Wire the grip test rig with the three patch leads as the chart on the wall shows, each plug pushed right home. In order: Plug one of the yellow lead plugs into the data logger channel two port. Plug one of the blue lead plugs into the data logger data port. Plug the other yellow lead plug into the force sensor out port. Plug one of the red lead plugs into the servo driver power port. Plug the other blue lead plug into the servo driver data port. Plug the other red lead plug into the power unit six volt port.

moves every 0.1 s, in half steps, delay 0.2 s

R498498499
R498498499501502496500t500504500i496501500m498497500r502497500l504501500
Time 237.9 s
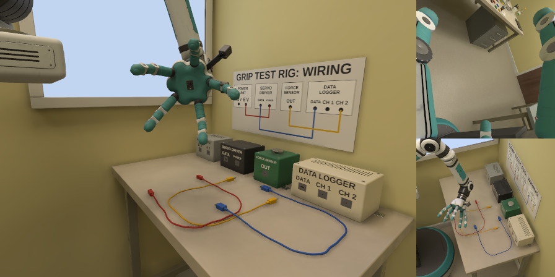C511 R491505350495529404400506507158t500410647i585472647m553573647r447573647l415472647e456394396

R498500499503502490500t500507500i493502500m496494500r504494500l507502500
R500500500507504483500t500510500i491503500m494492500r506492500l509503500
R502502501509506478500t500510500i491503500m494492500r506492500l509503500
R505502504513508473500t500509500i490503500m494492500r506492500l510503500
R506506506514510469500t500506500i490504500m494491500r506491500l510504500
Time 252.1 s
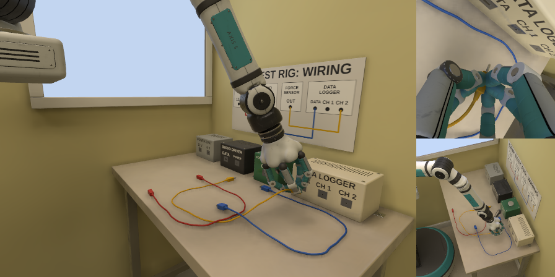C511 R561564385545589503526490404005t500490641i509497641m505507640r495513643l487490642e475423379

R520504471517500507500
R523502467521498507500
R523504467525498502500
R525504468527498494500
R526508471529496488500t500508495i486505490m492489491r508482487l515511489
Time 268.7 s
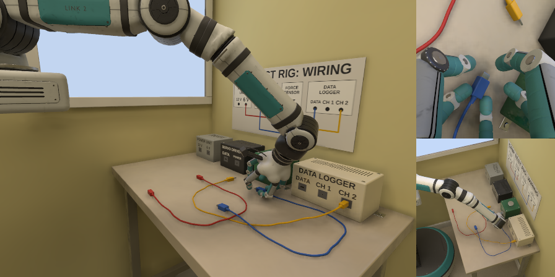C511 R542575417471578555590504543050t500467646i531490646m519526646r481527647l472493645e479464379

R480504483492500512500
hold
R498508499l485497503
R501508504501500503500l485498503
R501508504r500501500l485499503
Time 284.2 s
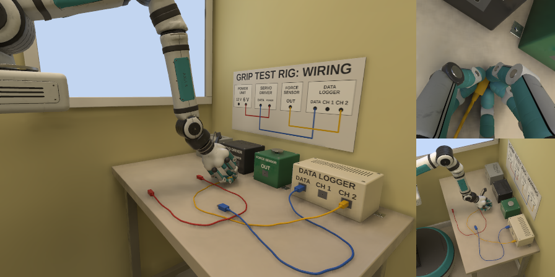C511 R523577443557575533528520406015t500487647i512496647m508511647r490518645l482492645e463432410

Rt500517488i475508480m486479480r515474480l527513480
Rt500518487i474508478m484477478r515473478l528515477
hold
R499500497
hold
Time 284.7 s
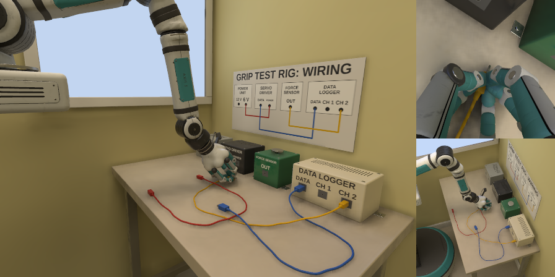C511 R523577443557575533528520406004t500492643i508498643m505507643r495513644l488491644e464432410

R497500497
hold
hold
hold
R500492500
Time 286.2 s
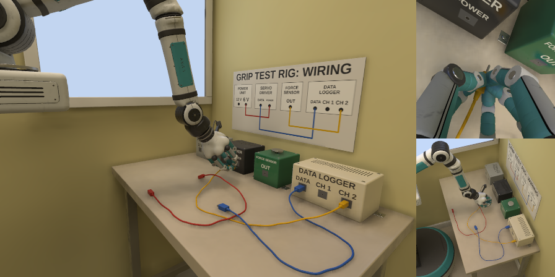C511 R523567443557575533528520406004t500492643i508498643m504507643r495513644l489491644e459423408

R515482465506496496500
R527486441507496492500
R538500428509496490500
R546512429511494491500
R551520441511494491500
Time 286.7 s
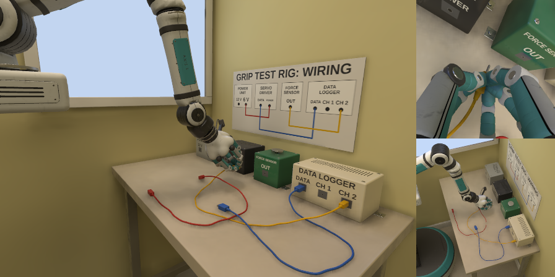C511 R529565433560571538531523408004t500492643i508498643m504507643r495513644l489491644e463423399

R544520466507494490500
R533518489505496491500
R516510501
hold
R498498499500500500500
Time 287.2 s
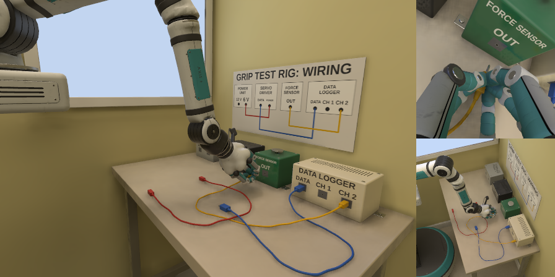C511 R539570426562564545537527411004t500492643i508498643m504507643r495513644l489491644e471432391

hold
hold
R508498507
R518496516499500497500
R525496521
R523498520
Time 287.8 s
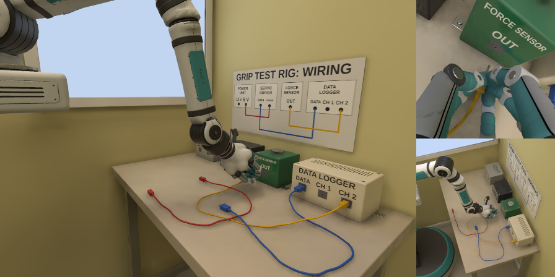C511 R541569427563564545537526411004t500492643i508498643m504507643r495513644l489491644e471433392

R519498512
R514498509
R510496507
R506498506
R505498504
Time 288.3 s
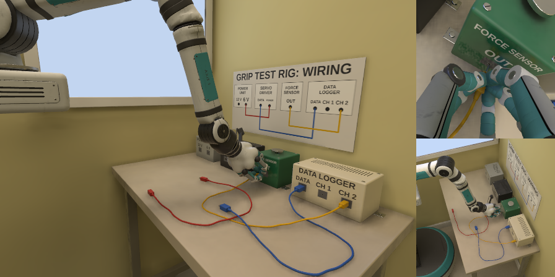C511 R546569431563564545537526411004t500492643i508498643m504507643r495513644l489491644e471434394

R503498503
hold
R502498501
hold
hold
R505498504t500520485i470509472m482474472r517471472l531517472
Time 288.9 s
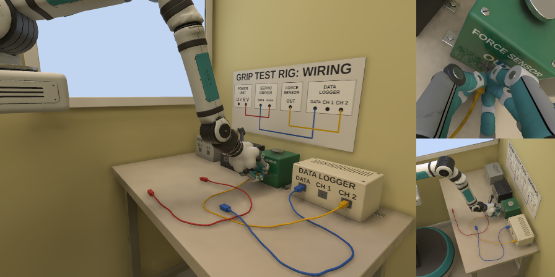C511 R547569432563564545537526411004t500492642i508498643m504507643r495513644l489491644e471435394

R508498507501500498500t500521484i469510471m482473471r517470471l532518471
R510498507503500497500i469510470m482473470r517469470l532518470
R510498507
R512498508501500496500
R514498509502500494500
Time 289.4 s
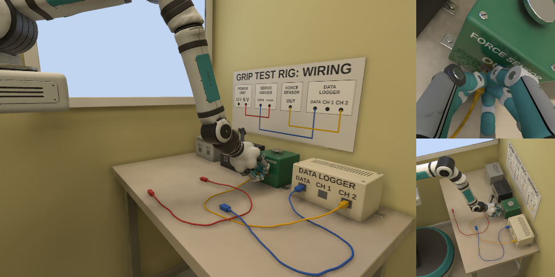C511 R548570432563563545537526411003t500493642i508498643m504507643r495513644l489491644e471436394

R517498512504500495500
R519498512504500495500
Ri469509471
hold
Rm482473471
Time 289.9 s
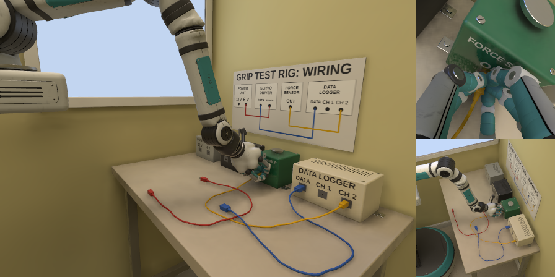C511 R549570433565561546538527411003t500493642i508499643m503507643r495513644l489491644e472437395

hold
hold
R505496504
R500496500
R497496497
R495496496
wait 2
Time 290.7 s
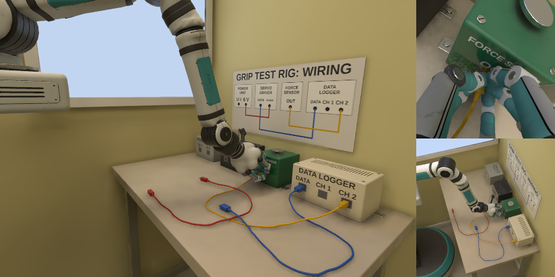C511 R549570433565560546538527412003t500493642i508498643m504507643r495513644l489491644e472437395

hold
R496498499t500511492i482505487m490485487r510483487l518510487
R498498499t500499500i499500500m500499500r500499500l501500500
Ri501500500m500501500r499500500l499500500
Rm500501500
R495498496t500495501i505498500m504505501r497502500l496501500
R491498495t500489502i509496502m507508502r493504501l492501501
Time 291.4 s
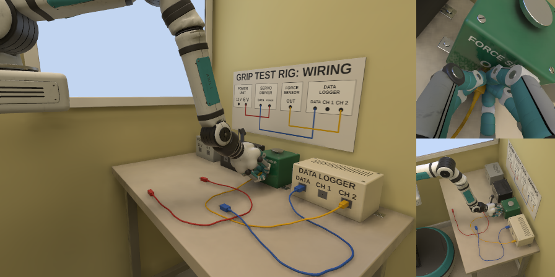C511 R549569433566560546538527412009t500490644i510497644m505509644r494515645l487489645e472437394

R485496489t500486502i513495502m509511502r491507501l489500501
R480494485t500485502i514495502m509512502r489510501l486500501
Rt500487502i513496501m508511501r491510501l487499501
R495498496t500491501r495506501l492499501
Rm504504500r498502500l497500500
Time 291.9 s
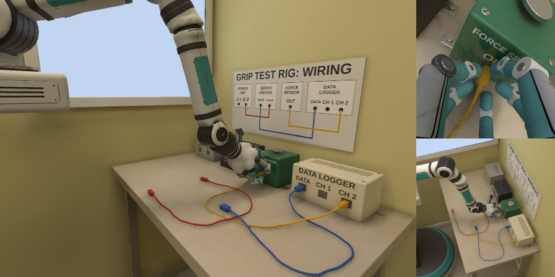C511 R546569431565560546538527411038t500474646i524492646m515521646r484523646l474490646e471435393

R498498499m502502500l499500500
hold
hold
R490480493
R479462487501496498500
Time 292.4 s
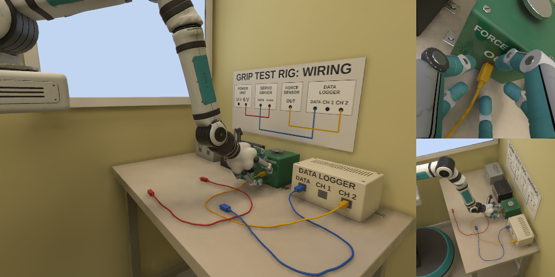C511 R546569431565560546538527412050t500467647i531490647m519527647r480527647l469490647e471435393

R462456481501484498500
R447464483500468500500
R437474493503452499500
R434486502503442499500
R434496508503436499500
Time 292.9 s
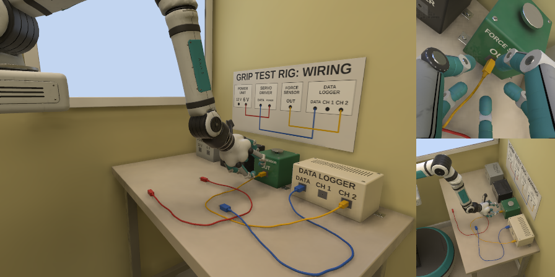C511 R535560428555559559556526422050t500467647i531490647m519527647r480527647l469490647e469426386

R439498514501434498500
R443500515499434497500
R447502515497434497500
R451506514495434496500
R455506515493434496500
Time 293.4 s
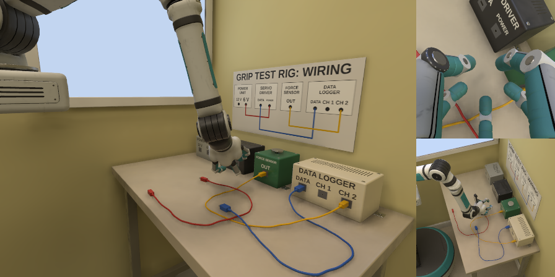C511 R518560432515558580591524465050t500467647i531490647m519527647r480527647l469490647e471428379

R457508516491434495500
R462510515487436496500
R465514516485438495500
R467518517483438495500
R472522514483444495500
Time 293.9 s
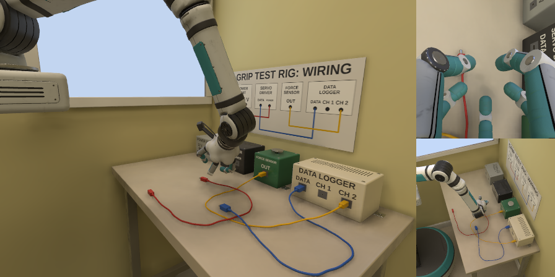C511 R506563435473566570596519519050t500467647i531490647m519527647r480527647l469490647e472433384

R480524510485452495500
R486524506489464496500
R492522504490476497500
R495512503494488498500
hold
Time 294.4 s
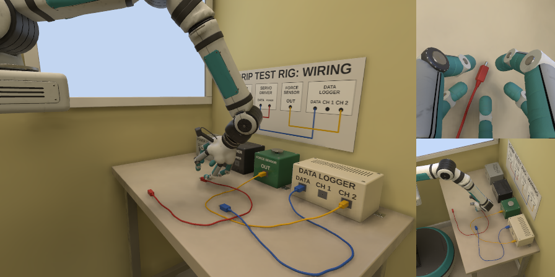C511 R501569437453575546583520553050t500467647i531490647m519527647r480527647l469490647e473440394

hold
R499498497500500500500
R497500501t500502500i498500500m499499500r501499500l502501500
R492504512500498500500t500505500i495501500m497496500r503496500l505502500
R488508525500496500500t500505500
R488512525500496500500t500501500i499500500m499499500r501498500l501501500
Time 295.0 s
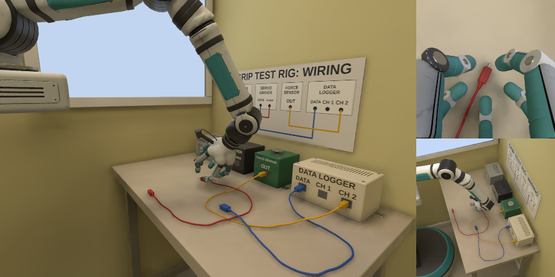C511 R500570438452575544582520554047t500469647i529490647m519526647r481526647l470490647e473440395

R490514518500496500500t500506498i492503497m495494497r505494497l508503497
R494518506t500501500i499500500m499499500r501499500l501500500
R496522501t500503499i496502499m497496499r503497499l505501499
R498520499t500498501i503499501m501501501r499501501l498499501
R498514499m501501501r499501501
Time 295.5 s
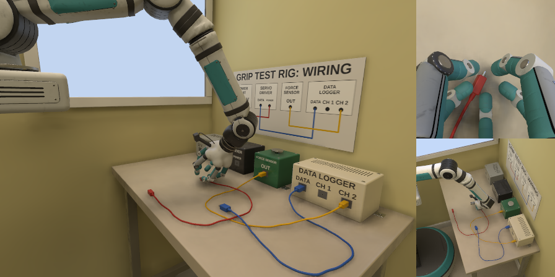C511 R498575442450575543580521557037t500474646i524492646m515521646r485521646l476492646e473445398

R498506499
Rl495500502
Rr496503502
Rr495504503l493500503
Rt500502500i499500500m499498500r497502502l496501502
R498504499t500505500i496501500m497496500r499499502l501502502
R498506499t500509500i492503501m495493500r502496502l504503502
Rt500510500i490503500m494491500r503493502l507504501
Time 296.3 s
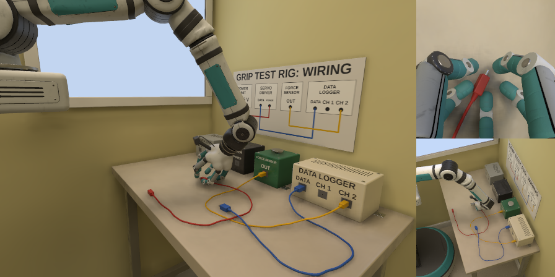C511 R499577442451576543580520556035t500473647i526491646m515521647r487520645l478491645e474446398

R496504499t500511500i489504500m493490500r499499502l500502501
Rt500505500i494502500m497495500r495503501l495501501
R499502497t500505500i494502500m497495499l494501500
Rt500503498i496501497m497496497r500495498l503504498
Rt500510494i486505491m491488491r507485493l514508493
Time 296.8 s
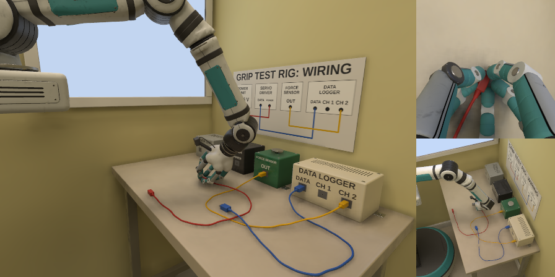C511 R499577442450575543580520556015t500486647i515495647m508511647r492517646l484492646e474447398

R496494501t500517488i477508482m485480482r514476485l524512485
R495484503t500518487i476508480m485479480r514475481l526512481
R496474501t500512492i482506486m489484486r510480486l520511486
R498466499
R498456499
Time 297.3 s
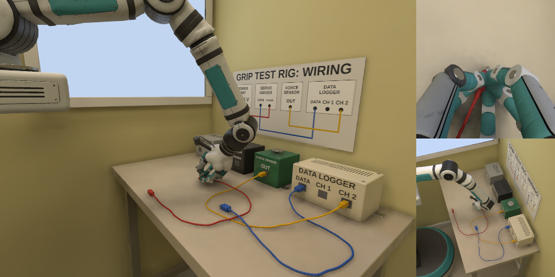C511 R499576442450575543580520556004t500493643i509497643m504507643r495513644l488491644e473444398

R498452499r509480486
R498468499
hold
hold
hold
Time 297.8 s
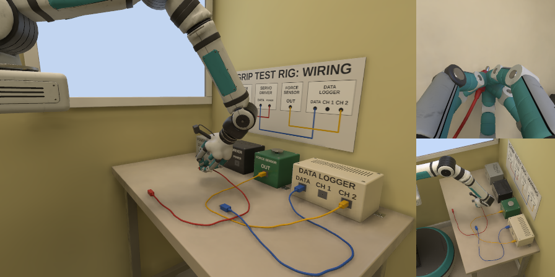C511 R499567442451576543580520556004t500493643i509497643m504507643r495513644l488491644e471438397

R499494497505510504500
R501490498511524506500
R503490499515536507500
R504492499518546508500
R506494502520554511500
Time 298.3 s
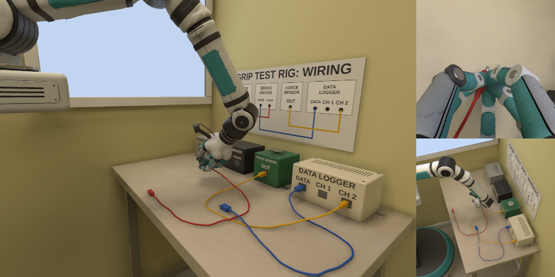C511 R499566443454572552585520548004t500493643i509497643m504507643r495513644l488491644e472437394

R508494502519560512500t500512492i480506486m488483485r510479485l520512485
R509496505517562512500t500514490i478507483m486481482r512477482l523513482
R508498507513564511500t500516488i475508480m485479479r513474479l525514479
R510498509509564511500t500517487i474508478m484477477r514473477l527515478
R512500510505566510500
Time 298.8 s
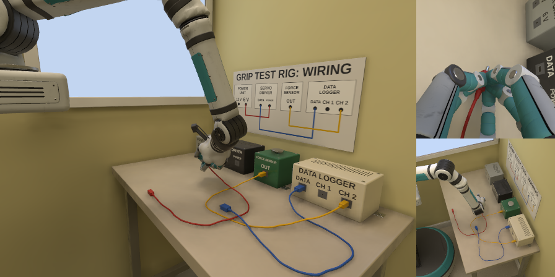C511 R502564445482558580597526503003t500493643i509497643m504506643r496513644l488491644e472435387

R513500512502564507500r514474478l526515478
R514500515498562506500
R515502518493560502500
R517504518489558501500
R521506519488554498500
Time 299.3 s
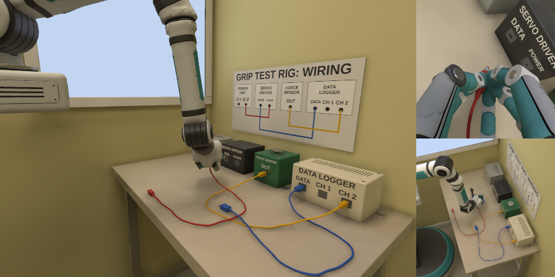C511 R507565448525556579580533451003t500493643i509497643m504506643r496513644l489491644e469430395

R522506522488552498500
R522508522489548496500
R524508522490544497500r513474478
R522510522492534498500
R521508519497526497500
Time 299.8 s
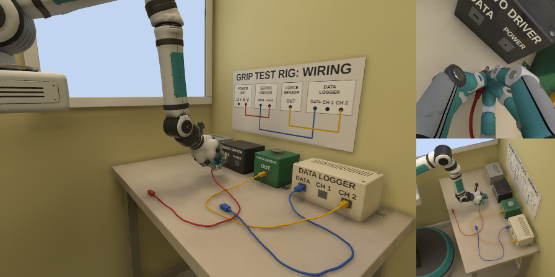C511 R514567452557563553549525417003t500493643i509497643m504506643r496513644l489491644e461428412

R513506512499516497500
Rt500515490i477507482m486480481r511476481l523515481
Rt500511492i481506486m488483485r509479485l519513485
Rt500510493i482505487m489485487r508480487l518512487
hold
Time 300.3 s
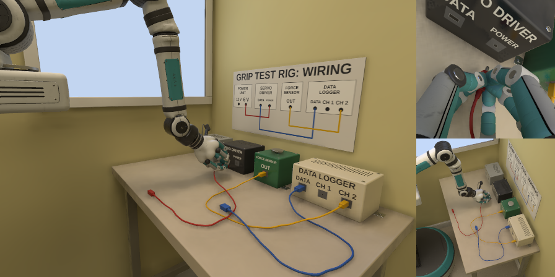C511 R518569456566563541535523409003t500493643i509497643m504506643r496513644l489491644e458430418

R507498504501500498500
R517498514502500494500r509480486
R524498518500502494500
R526498519499502496500
R522498516
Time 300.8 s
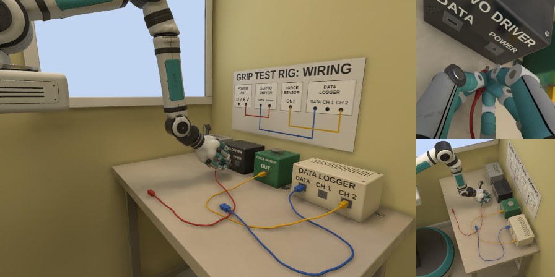C511 R520569458567561541535522409004t500493643i509497643m504506643r496513645l488491644e459432419

R516498509
R511498506
R509498505
R505498504
R505496504t500512492i480506485m488482485r510478484l521513485
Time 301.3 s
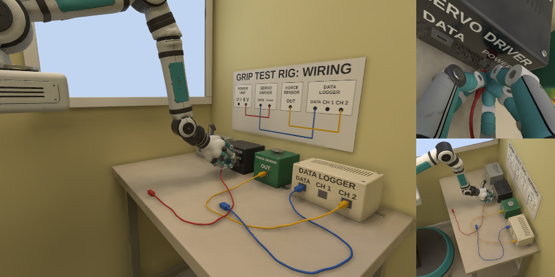C511 R525569461569561540535522409004t500493643i509497643m504506643r496513645l488491644e459433420

Rt500515490i477507482m486480481r512476481l523514481
Rt500517488i474508479m484478478r514474478l526515478
R504498501i474508478r514473477l526515477
hold
hold
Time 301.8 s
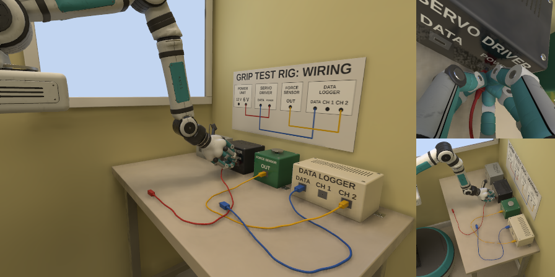C511 R526569462568561540535521409003t500493643i509498643m504507643r496513645l489491644e459433420

R507498504l526515478
R510498507t500520484i470509472m482474471r517470471l530517472
R514498509t500521483i469510471m481473470r517469470l531517471
R514498509l532518470
R517500512m481473469r517469469
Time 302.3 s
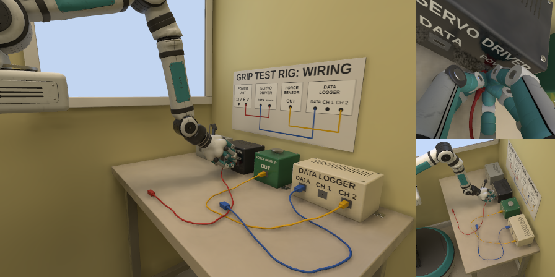C511 R526569462568561540535521409003t500493643i509498643m504507643r496513644l489491644e459434420

R519500512t500521483i469509471
hold
Rl529519471
hold
hold
R507498504
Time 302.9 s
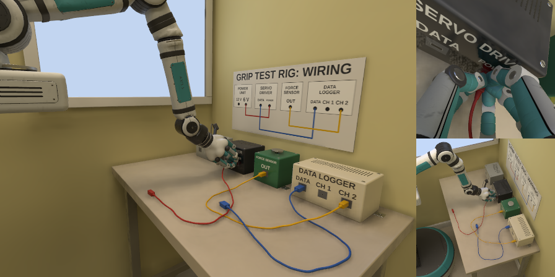C511 R527569463568561540535521409003t500493642i508498643m503507643r496513644l491490643e459434420

R502500501
R497500497
R495498496
R495498496t500492504i505497504m505504503r494500502l493504503
Ri501499504
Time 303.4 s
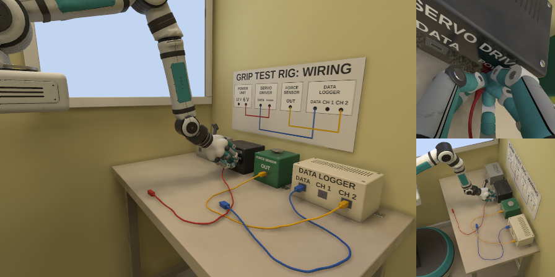C511 R527569463569560541535522409003t500493643i508498643m503507643r496513644l491490644e459434420

hold
Ri496501501
Ri493502500
Ri492503501
Rt500510495i483506491m492489493r506486493l512508493
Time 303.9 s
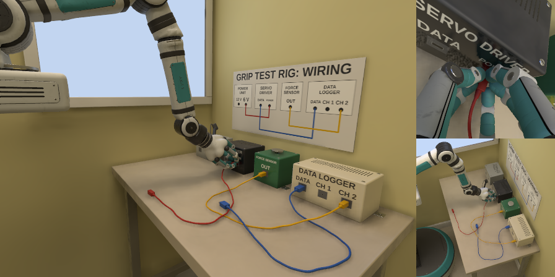C511 R527569462569560541535522409014t500486646i510497648m508511646r493516647l484492647e459434420

Rt500521487i472509474m484477480r515474480l527513480
Rt500528478i464512456m478469465r521465465l537516466
Rt500522483i470510465m482473472r517470471l531515472
R500498500t500504493i492503486m493490489r505486487l512508488
R502500501t500483501i520494500m507511501r490506499l488500499
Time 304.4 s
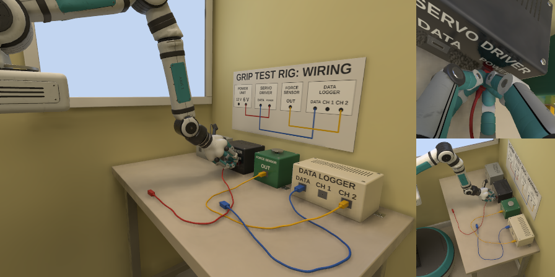C511 R527569462569560541535522409006t500491644i502499644m504508643r496514645l489492645e459434420

Rt500477503i531491504m512519504r484514502l479497503
R497496497t500478505r483515504l477497504
R494496494t500488502i520494504r486512503l483498503
R494494494i515495503m504504501r495504501l494500501
R488494490i513495502r500499500l500501500
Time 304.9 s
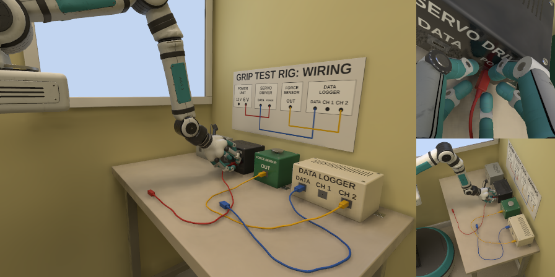C511 R526570462568561540535522409046t500467646i523493645m515524646r481526646l470489646e459434420

R487492488t500501500i510496502l502501500
R492494491m501500500r502498500
Ri498500500l501500500
Ri495501500r501500500l501500500
Ri494502500m502501500r501500500
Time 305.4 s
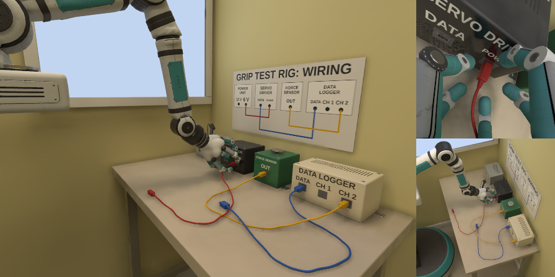C511 R524569460569560541535522409050t500466646i537488647m518526647r479527647l468490647e459432419

R494488494
R485468489
R477458474500492500500
R472460451502480501500
R474472429503470503500
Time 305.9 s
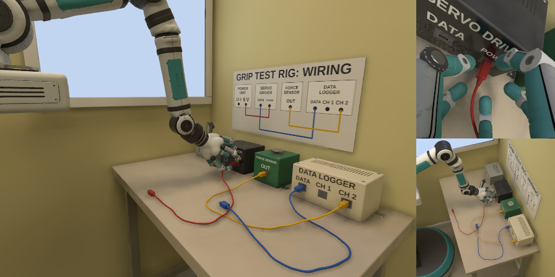C511 R522565459568560541536522409051t500467646i531490647m520527647r480527647l468490647e457427417

R483482417505466504500
R487492408507464504500
R491496405510462503500
R493498405510462503500
R496500406508460501500
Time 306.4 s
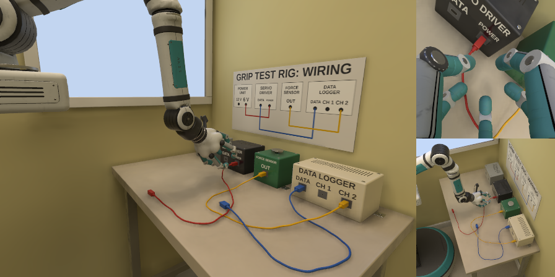C511 R516559440553560560559526423051t500467646i531490647m520527647r480527647l468490647e465422393

R497502405505458497500
R499504405501454496500
R498504407497448495500
R500508410492444493500
R500510414485440493500
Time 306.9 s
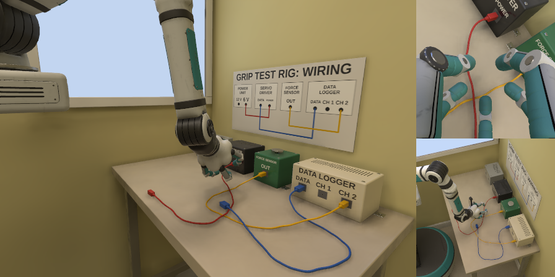C511 R515560416526557578583527452051t500467646i531490647m520527647r480527647l468490647e470427367

R502514421479438493500
R502518429473436493500
R502520442472440495500
R503524457473448498500
R503524472477458499500
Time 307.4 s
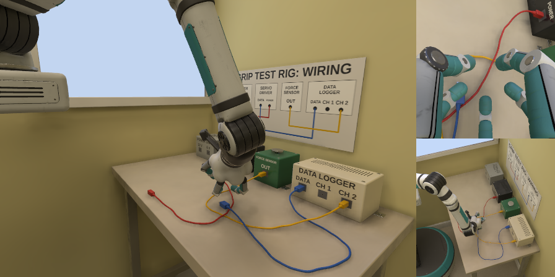C511 R515564395488569571598518500051t500467646i531490647m520527647r480527647l468490647e472433359

R500524485483468501500
R499516496489482501500
R498508499494492500500
hold
hold
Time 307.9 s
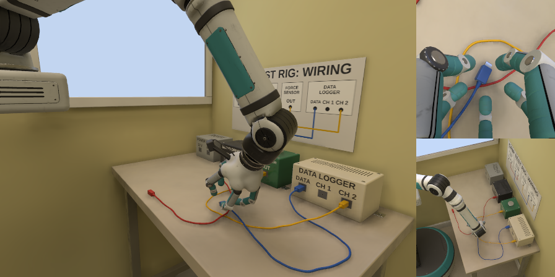C511 R515570389469578554595519525051t500467646i531490647m520527647r480527647l468490647e474438363

hold
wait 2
R497496503
hold
hold
R494500504i499500500
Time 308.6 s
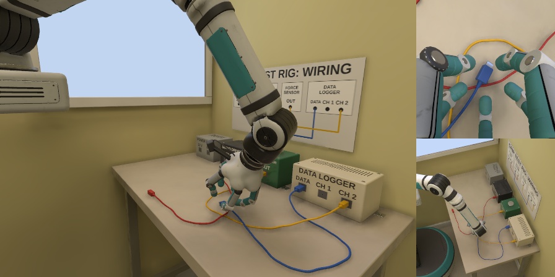C511 R515570389469579553595519526051t500467646i531490647m520527647r480527647l468490647e474438363

R488502525i498500500m499499500r501499500l501500500
R483506545t500504499i493502497m496494498r504495498l507502498
R483512545t500500501i499500500m499499500r501499500l501500500
R487516534t500501500i497501499m498497499r502497499l503501499
R491518516t500500501i503499501m501501501r499502501l498499501
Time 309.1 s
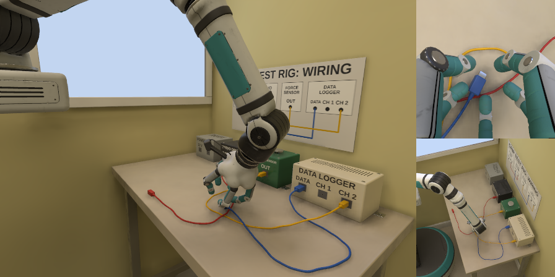C511 R512572396469579553595519526045t500469646i527491646m518524646r482524646l472491646e474438367

R496516505
R498510499
R499506497
R503502490
R507498483r499500500
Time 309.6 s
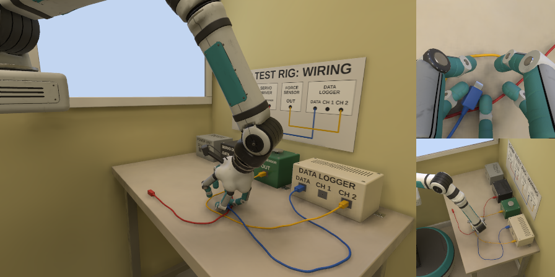C511 R512575398469579553595519526046t500468647i530490646m518525647r482525646l470490647e475440368

R509498480
R508500482
R502506492r498500501
R497508501
R495508503r496501501
